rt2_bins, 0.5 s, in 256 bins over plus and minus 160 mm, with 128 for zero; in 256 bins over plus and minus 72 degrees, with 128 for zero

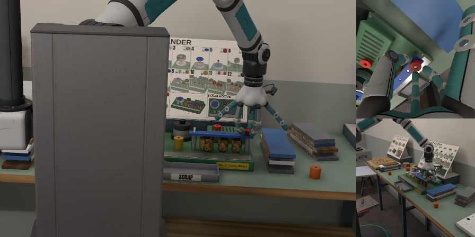R 457 -465 82, 0 0 -100, -92 40 0, 36, tips 0 -26 146, 113 -36 129, 15 21 146, -15 21 147, -112 -37 129. Base. Camera -1178 -19 646, 94 -12 -31, -11 -99 5

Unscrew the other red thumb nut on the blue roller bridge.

0 128 128 128 128 128 109 200 128 129 128 128 128 128 127 127 128 129 127 128 128 128 128 128 128 128
